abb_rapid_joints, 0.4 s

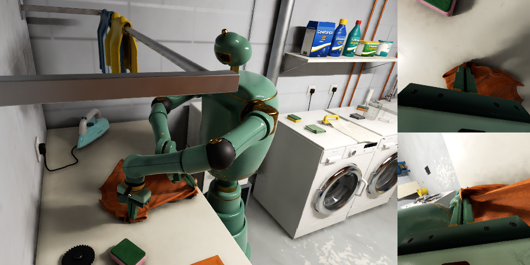R joints 84 -18 -102 63 -88 95 -37, 284 172 965, -57 9 -82, 81 -9 -57, 3. L joints 94 35 -113 81 -112 76 67, 545 227 928, 8 0 -100, 65 -76 5, 3. Torso joints 380. Base. Camera 686 967 1638, -41 -80 -44, -91 41 9
T_ROB_R: MoveAbsJ [84.2,-17.8,-102.1,62.5,-88.3,95.2,-37.3], vmax, fine, tool0;
T_ROB_R: g_MoveTo 2.6;
T_ROB_L: MoveAbsJ [94.3,34.8,-112.5,81.5,-112.1,75.9,67.3], vmax, fine, tool0;
T_ROB_L: g_MoveTo 3.5;
Set_torso [380.4];
Set_base [0.0,0.0,0.0];

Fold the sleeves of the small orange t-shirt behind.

T_ROB_R: MoveAbsJ [84.1,-18.4,-103.6,61.5,-89.7,93.9,-37.4], vmax, fine, tool0;
T_ROB_R: g_MoveTo 2.3;
T_ROB_L: g_MoveTo 2.9;
Set_base [-0.1,0.1,0.0];
